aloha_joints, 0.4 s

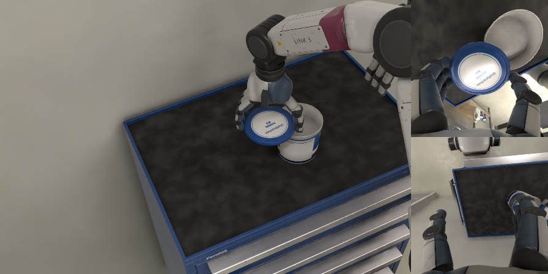R joints 155 -3 46 85 -19 -73 -41, 460 26 245, 0 0 -100, 0 100 0, 126, tips 0 -75 145, 23 74 147, 0 74 147, -23 74 147. L joints 150 -7 -17 92 18 -57 29, 548 299 142, 0 0 -100, -64 -77 0, 114, tips 0 67 145, 23 -61 147, 0 -65 147, -23 -61 147. Torso joints 230. Camera -146 671 982, 64 -20 -75, -39 -92 -9
[2.610, -0.126, -0.303, 1.614, 0.322, -1.003, 0.508, 0.90, 0.000, 0.067, 0.145, 0.023, -0.061, 0.147, 0.000, -0.065, 0.147, -0.023, -0.061, 0.147, 2.704, -0.052, 0.802, 1.488, -0.331, -1.276, -0.721, 1.00, 0.000, -0.075, 0.145, 0.023, 0.074, 0.147, 0.000, 0.074, 0.147, -0.023, 0.074, 0.147, 0.230]

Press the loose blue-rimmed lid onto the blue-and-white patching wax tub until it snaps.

[2.616, -0.166, -0.273, 1.623, 0.343, -1.001, 0.542, 0.78, 0.000, 0.061, 0.147, 0.023, -0.058, 0.148, 0.000, -0.059, 0.148, -0.023, -0.059, 0.148, 2.704, -0.052, 0.802, 1.488, -0.331, -1.276, -0.721, 1.00, 0.000, -0.075, 0.145, 0.023, 0.074, 0.147, 0.000, 0.074, 0.147, -0.023, 0.074, 0.147, 0.230]
